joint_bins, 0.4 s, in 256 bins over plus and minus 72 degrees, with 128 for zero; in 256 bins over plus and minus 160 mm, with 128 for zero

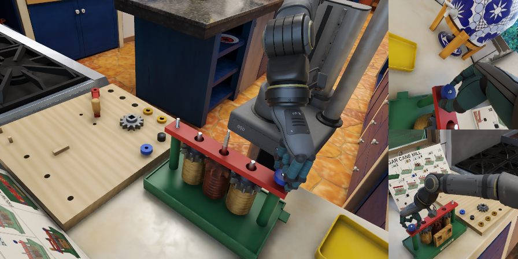R joints -1 13 18 92 21 45 -43, 500 204 165, 0 0 -100, 65 76 0, 20, tips 13 17 105, 12 62 106, 6 37 62. Torso joints 532. Base. Camera 846 267 471, -63 -48 -61, -67 74 11

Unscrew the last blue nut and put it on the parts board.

106 122 116 135 82 119 209 63 128 128 128 128 128 128 128 128 128 128 128 128 128
